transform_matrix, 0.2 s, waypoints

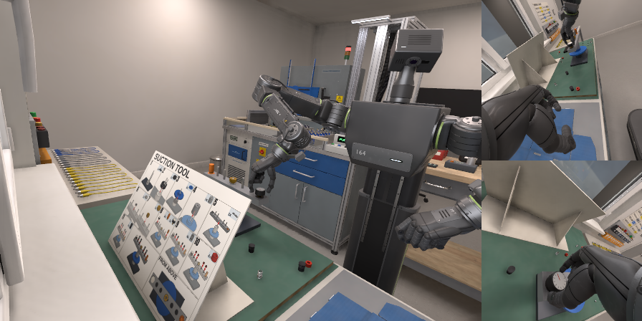R 502 -196 980, 0 0 -100, 80 -60 0, 24, tips 12 14 104, 12 65 105, 6 36 62, -8 34 53, -18 32 49. L 441 211 982, -21 -15 -96, -57 82 0, 17, tips 14 -19 90, 14 -60 92, 5 -37 62, -8 -34 55, -18 -33 50. Base. Camera 1056 289 1273, -66 -70 -27, -74 67 8
right matrix: 0.600 0.800 -0.001 0.502 0.800 -0.600 0.000 -0.196 0.000 -0.001 -1.000 0.980; gripper: 0.024; thumb: 0.012 0.014 0.104; index: 0.012 0.065 0.105; middle: 0.006 0.036 0.062; ring: -0.008 0.034 0.053; little: -0.018 0.032 0.049
left matrix: -0.790 -0.574 -0.213 0.441 -0.553 0.819 -0.155 0.211 0.263 -0.004 -0.965 0.982; gripper: 0.017; thumb: 0.014 -0.019 0.090; index: 0.014 -0.060 0.092; middle: 0.005 -0.037 0.062; ring: -0.008 -0.034 0.055; little: -0.018 -0.033 0.050
base: 0.000 0.000 0.000

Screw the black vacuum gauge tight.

right matrix: 0.217 0.976 -0.002 0.502 0.976 -0.217 0.003 -0.196 0.002 -0.002 -1.000 0.979; ring: -0.008 0.034 0.054; little: -0.017 0.032 0.050
left matrix: -0.790 -0.574 -0.213 0.440 -0.553 0.819 -0.154 0.211 0.263 -0.003 -0.965 0.982; thumb: 0.013 -0.019 0.091
